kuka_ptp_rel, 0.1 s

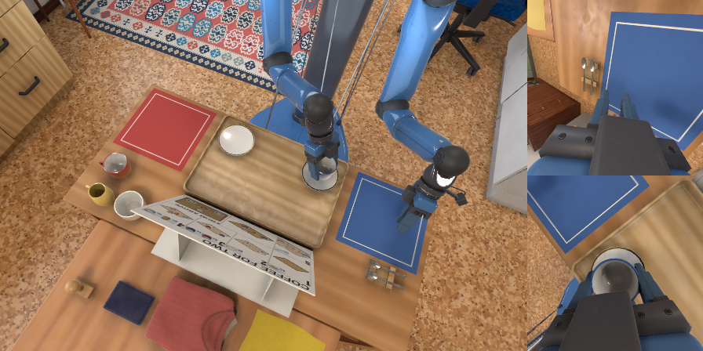R joints -41 15 106 9 -98 -19, 445 143 61, 20 38 -91, 89 -46 0, 68. L joints 29 12 115 14 -100 -113, 529 401 88, 50 -1 -87, -87 0 -50, 24. Torso joints 555. Base. Camera 937 87 926, -41 -11 -91, -40 91 7

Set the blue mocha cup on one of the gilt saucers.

R: PTP_REL {A1 0.05, A2 -0.01, A3 -0.15, A4 0.02, A5 0.15, A6 -0.07}
R: GRIP(58.1)
